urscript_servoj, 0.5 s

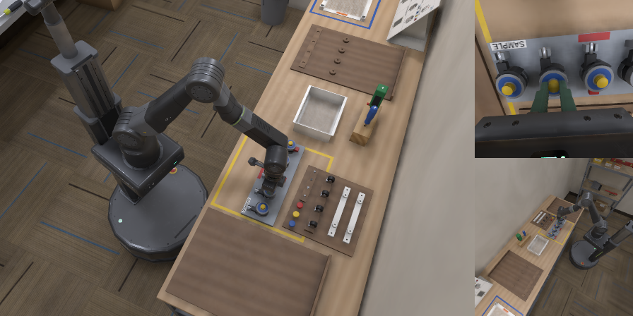R joints -29 50 81 0 49 13, 561 203 852, 0 1 -100, -27 96 0, 17. Torso joints 455. Base. Camera 865 -378 2189, -32 39 -86, 77 64 0
servoj([-0.5042, 0.8692, 1.4199, 0.0052, 0.8469, 0.2268])
rq_move(215)
set_torso([0.455])
set_base([0.000, 0.000, 0.0000])

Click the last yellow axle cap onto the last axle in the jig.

servoj([-0.5052, 0.8788, 1.4175, 0.0035, 0.8429, 0.2289])
rq_move(183)
